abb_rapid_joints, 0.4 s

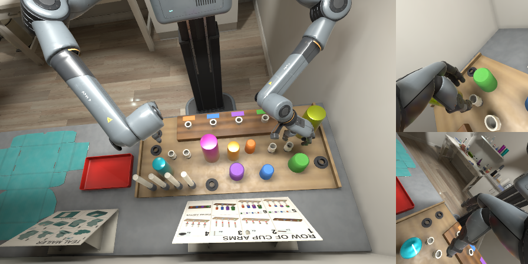R joints 99 50 -119 77 -53 94 11, 488 -195 314, -1 1 -100, -94 -34 0, 96, tips 17 -13 122, 29 106 123, 6 107 125, -18 107 121. L joints 37 57 -71 98 30 -89 132, 542 326 138, 0 0 -100, -30 -95 0, 49, tips 17 -14 124, 26 -79 125, 6 -80 125, -16 -80 121. Torso joints 822. Base. Camera 848 23 948, -44 -9 -89, 8 99 -14
T_ROB_R: MoveAbsJ [98.7,50.0,-119.3,77.2,-53.0,94.1,10.5], vmax, fine, tool0;
T_ROB_R: g_MoveTo 96.0;
T_ROB_R: Set_thumb [16.9,-12.7,122.0];
T_ROB_R: Set_index [29.1,106.0,123.5];
T_ROB_R: Set_middle [5.6,106.9,124.6];
T_ROB_R: Set_ring [-18.0,106.8,121.1];
T_ROB_L: MoveAbsJ [37.5,56.8,-70.5,98.0,30.0,-88.6,131.7], vmax, fine, tool0;
T_ROB_L: g_MoveTo 48.6;
T_ROB_L: Set_thumb [17.2,-14.1,123.9];
T_ROB_L: Set_index [26.4,-78.8,124.8];
T_ROB_L: Set_middle [5.6,-79.6,124.7];
T_ROB_L: Set_ring [-15.6,-80.3,121.1];
Set_torso [822.0];
Set_base [0.0,0.0,0.0];

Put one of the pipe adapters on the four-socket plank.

T_ROB_R: MoveAbsJ [98.6,49.9,-119.3,77.2,-53.0,94.2,10.5], vmax, fine, tool0;
T_ROB_R: Set_thumb [16.8,-12.6,122.0];
T_ROB_L: MoveAbsJ [36.5,50.9,-70.6,89.5,29.9,-89.0,136.4], vmax, fine, tool0;
T_ROB_L: g_MoveTo 50.2;
T_ROB_L: Set_thumb [17.1,-14.5,123.9];
T_ROB_L: Set_index [26.5,-80.2,124.4];
T_ROB_L: Set_middle [5.6,-80.4,124.7];
T_ROB_L: Set_ring [-16.0,-80.7,121.1];
